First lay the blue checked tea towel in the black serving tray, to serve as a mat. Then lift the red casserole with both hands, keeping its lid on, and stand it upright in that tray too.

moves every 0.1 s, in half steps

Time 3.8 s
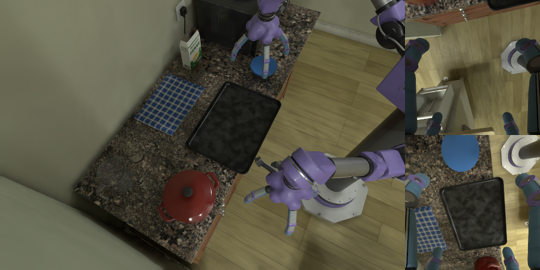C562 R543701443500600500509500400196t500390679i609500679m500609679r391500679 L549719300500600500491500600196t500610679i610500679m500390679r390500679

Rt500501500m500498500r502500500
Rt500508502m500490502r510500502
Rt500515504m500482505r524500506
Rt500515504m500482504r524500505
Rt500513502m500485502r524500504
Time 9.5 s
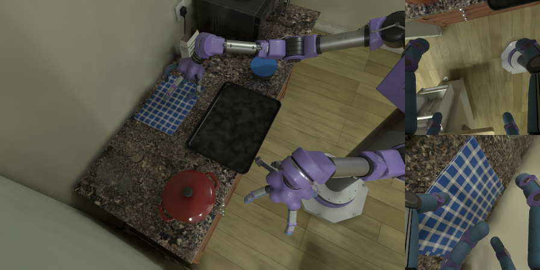C562 R450751441445580476425465556115t500432679i609500679m500567679r520500643 L549719300500600500491500600196t500610679i610500679m500390679r390500679

R474558482496504487500
R481556485
R487540489
R493522496
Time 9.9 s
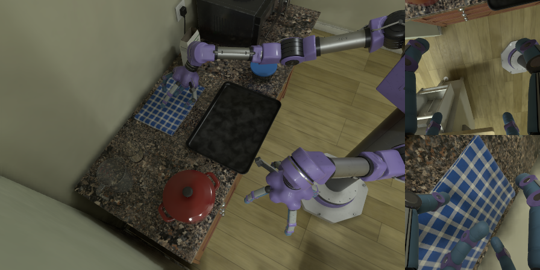C562 R446762437450583475423472558115t500432679i609500679m500567679r520500643 L549719300500600500491500600196t500610679i610500679m500390679r390500679

hold
hold
hold
hold
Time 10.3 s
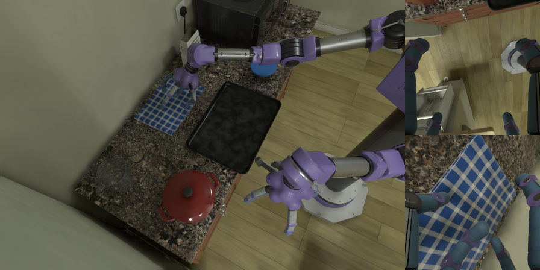C562 R445763437450583476424471558115t500432679i609500679m500567679r520500643 L549719300500600500491500600196t500610679i610500679m500390679r390500679

R500502500
R497504497
R495506495
R494506493
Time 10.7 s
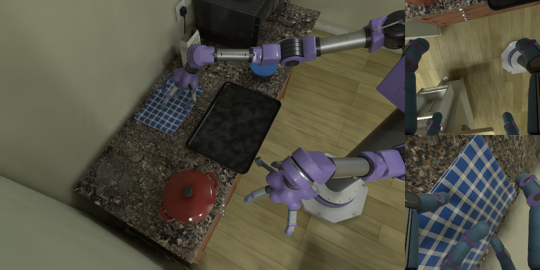C562 R445763437450583476424471558115t500432679i609500679m500567679r520500643 L549719300500600500491500600196t500610679i610500679m500390679r390500679

R494506493
R494508493500498500500
R495508495
R498508499
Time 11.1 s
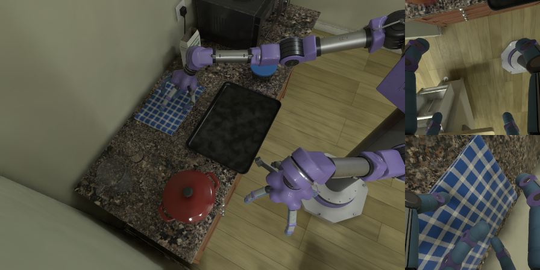C562 R444765435450583475423471557115t500432679i609500679m500567679r520500643 L549719300500600500491500600196t500610679i610500679m500390679r390500679

R500512500
R500514500
R500512500
R500510500
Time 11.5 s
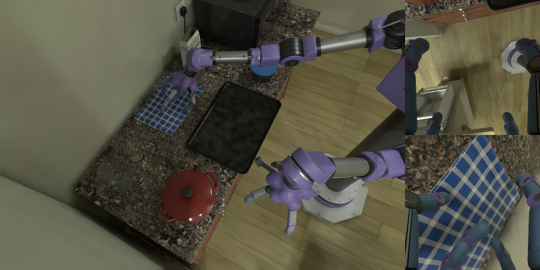C562 R444767435450583475423471557115t500432679i609500679m500567679r520500643 L549719300500600500491500600196t500610679i610500679m500390679r390500679

R500508500
R500510500
R500512500
R500500500
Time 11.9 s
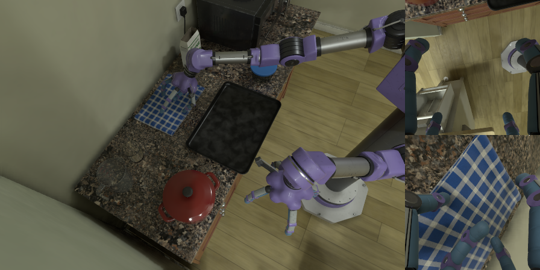C562 R444768435450583474423472558114t500433679i609500679m500567679r520500643 L549719300500600500491500600196t500610679i610500679m500390679r390500679

hold
hold
hold
hold
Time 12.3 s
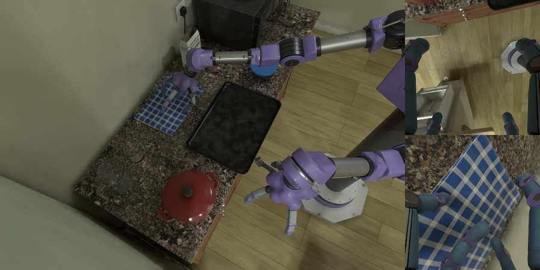C562 R444768435450583475423471558115t500433679i609500679m500567679r520500643 L549719300500600500491500600196t500610679i610500679m500390679r390500679

hold
R499504502
R500506500
R506506498499500498500
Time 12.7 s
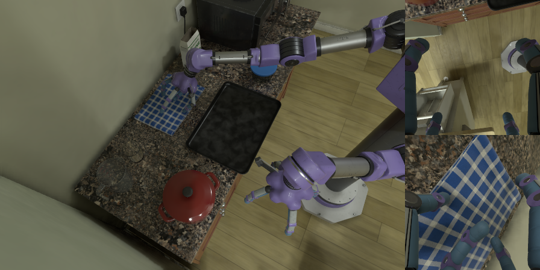C562 R444768435450583475423471558115t500433679i609500679m500567679r520500643 L549719300500600500491500600196t500610679i610500679m500390679r390500679

R511508495496500495500
R518512491493500490500
R525514487490500486500
R529514484489500484500
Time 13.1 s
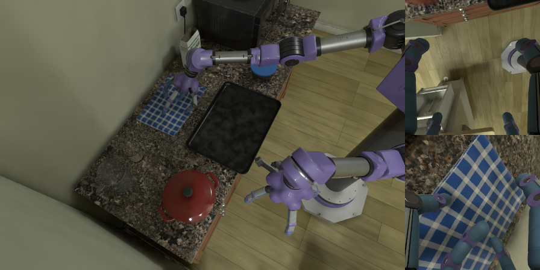C562 R447770433456585471422480559112t500436679i609500679m500567679r520500643 L549719300500600500491500600196t500610679i610500679m500390679r390500679

R531516483489500482500
R533516483487500483500
R531516483489500484500
R524514489492500488500
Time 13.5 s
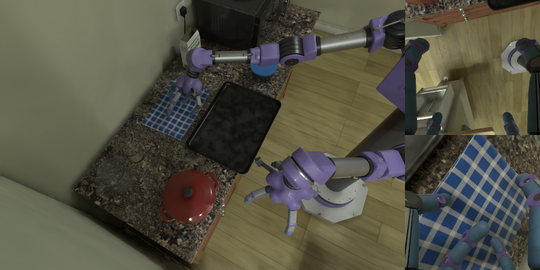C562 R454772430465586463421494561112t500436679i609500679m500567679r520500643 L549719300500600500491500600196t500610679i610500679m500390679r390500679

R518512491493498491500
R513510494496498495500
R509510495499500496500
R505508496499500498500
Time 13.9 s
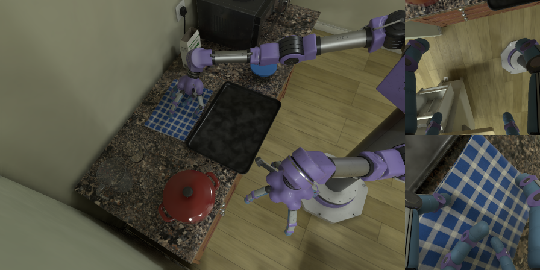C562 R457773428469586460420500561112t500435679i609500679m500567679r520500643 L549719300500600500491500600196t500610679i610500679m500390679r390500679

hold
hold
hold
hold
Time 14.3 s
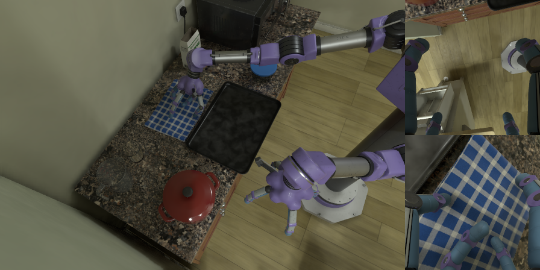C562 R457773428470586460420500561112t500435679i609500679m501567679r520500643 L549719300500600500491500600196t500610679i610500679m500390679r390500679

R502510499
R502514499
hold
R501514498
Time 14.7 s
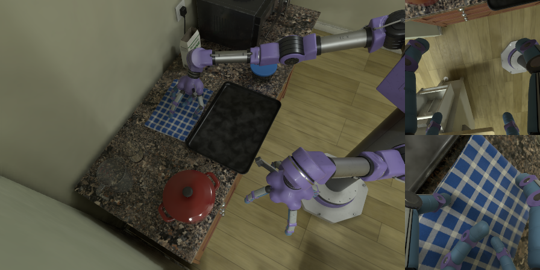C562 R457773428469586459420500561112t500435679i609500679m501567679r520500643 L549719300500600500491500600196t500610679i610500679m500390679r390500679

hold
hold
Rt500514500m499485500
Rt500513506m499491504
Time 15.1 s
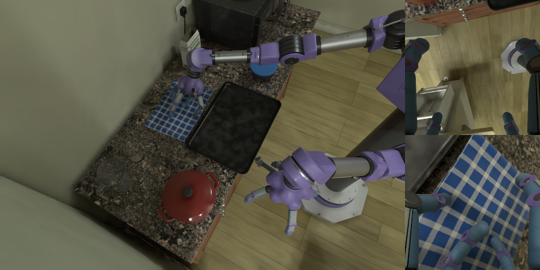C562 R457773428470586459420500561110t500436679i609500679m501566679r520500643 L549719300500600500491500600196t500610679i610500679m500390679r390500679

R502514499m499491504
Rt500513505m499491503
R500520500t500513504m499491503
Rt500516503m499489502
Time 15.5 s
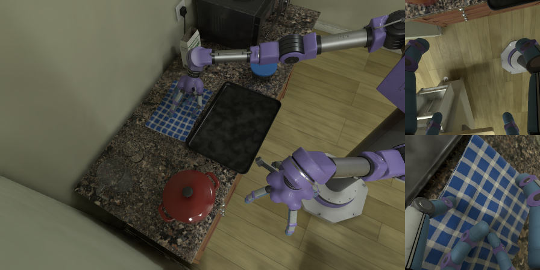C562 R457772428471586458420502560089t500447686i609500679m501556683r520500643 L549719300500600500491500600196t500610679i610500679m500390679r390500679

Rt500520500m499487501
Rt500527496m499484499
Rt500530493m499483498
Rt500529492m499483497
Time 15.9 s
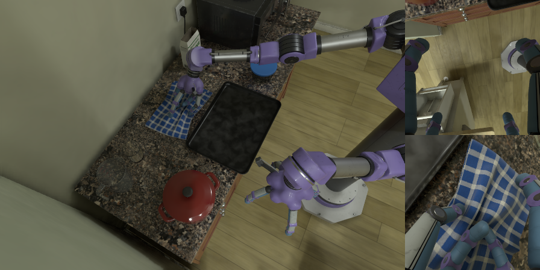C562 R457772427471586458420502560051t500471685i609500679m502542684r520500643 L549719300500600500491500600196t500610679i610500679m500390679r390500679

Rt500519494m498483497
Rm497483496
Rm497483495
Rm497483494
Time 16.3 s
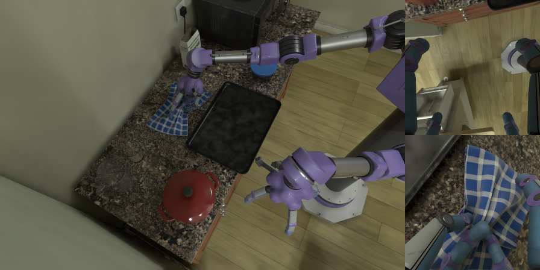C562 R457773428469586459420500560017t500490679i609500679m503526681r521500643 L549719300500600500491500600196t500610679i610500679m500390679r390500679

Rm497483494
Rm498484493
Rm498483493
Rm498480489
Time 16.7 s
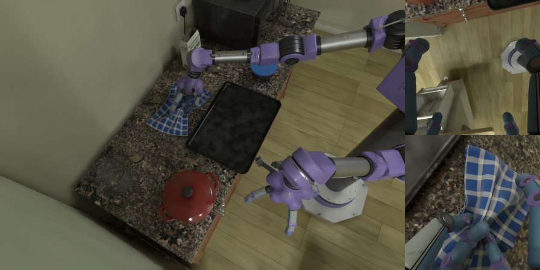C562 R457773428469586459420500560010t500489679i609500679m502519679r521500642 L549719300500600500491500600196t500610679i610500679m500390679r390500679

Rm498480488
Rm498480488
Rm498480488
hold
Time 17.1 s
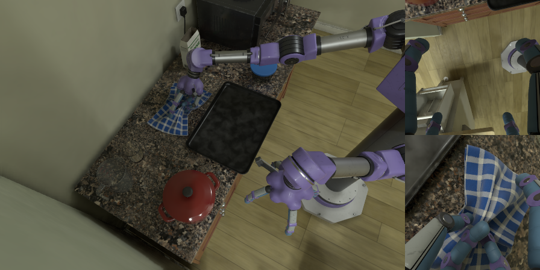C562 R457773428469586459420500560007t500489680i609500679m502515678r521500642 L549719300500600500491500600196t500610679i610500679m500390679r390500679

hold
hold
hold
hold
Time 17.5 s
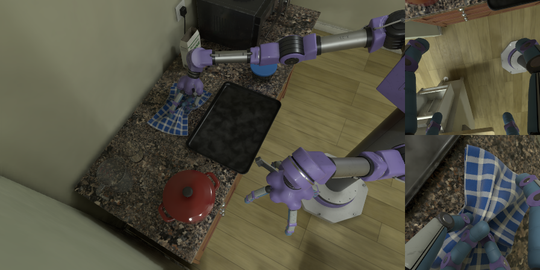C562 R457773428469586459420500560006t500489680i609500679m502515678r521500642 L549719300500600500491500600196t500610679i610500679m500390679r390500679

R501516502504500499500
R501514502
R504500499m498481488
R512484497m498481488
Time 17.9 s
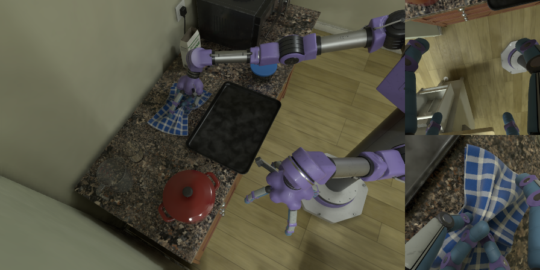C562 R457772428470587460420500560006t500488680i609500679m502513677r521499642 L549719300500600500491500600196t500610679i610500679m500390679r390500679

R522472490502500499500m498481488
R532464481501500498500m498481488
R542468474503500497500
R557480467503500497500
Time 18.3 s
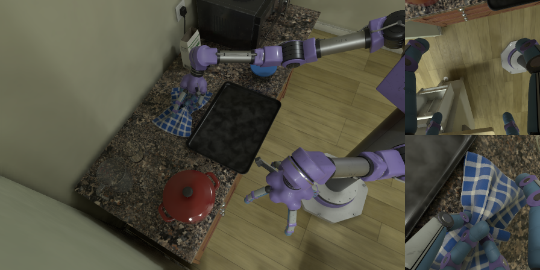C562 R463766425470588463421499561006t500486681i609500679m502511676r521499642 L549719300500600500491500600196t500610679i610500679m500390679r390500679

R570492460505500495500
R579498455505500495500
R582500452505500495500
R587500453506500492500
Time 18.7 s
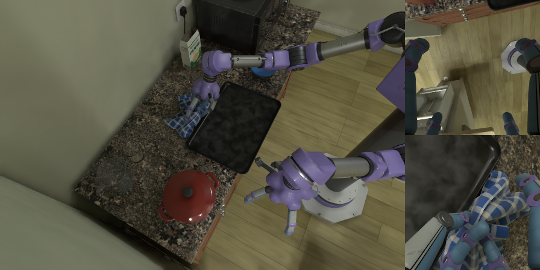C562 R479765416472590467421498561006t500485681i609500679m502510676r521499642 L549719300500600500491500600196t500610679i610500679m500390679r390500679

R586498451506502492500
R586500451506502492500
R584502452506500492500
R584504452506500492500
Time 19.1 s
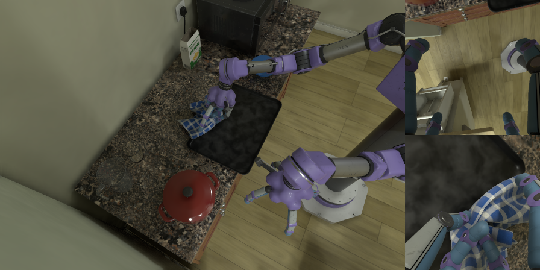C562 R497765406475593472422498563005t500485682i609500679m502510676r521499642 L549719300500600500491500600196t500610679i610500679m500390679r390500679

R582508452506500490500
R574516459506500490500
R561524464508500492500
R548526470508502492500
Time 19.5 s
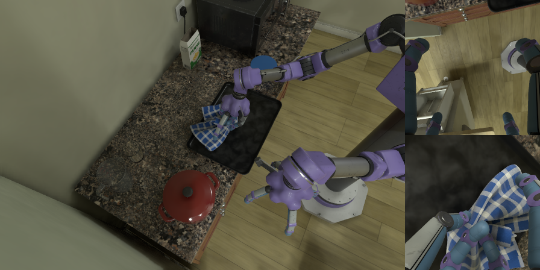C562 R513768398480595476422499563005t500485682i609500679m502510676r521499642 L549719300500600500491500600196t500610679i610500679m500390679r390500679

R537524477506502492500
R525524485
R514524492
R505520496501498498500
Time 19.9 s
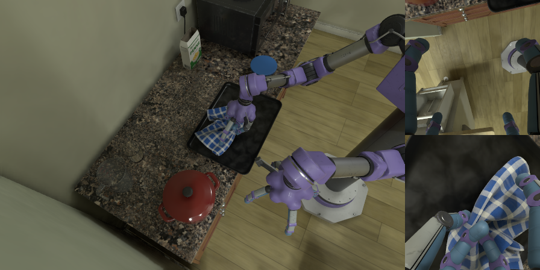C562 R518772394481596479423499564006t500483682i609500679m504509675r521499642 L549719300500600500491500600196t500610679i610500679m500390679r390500679

Rt500513493
Rt500518489
Rt500523486
R502518499t500527482
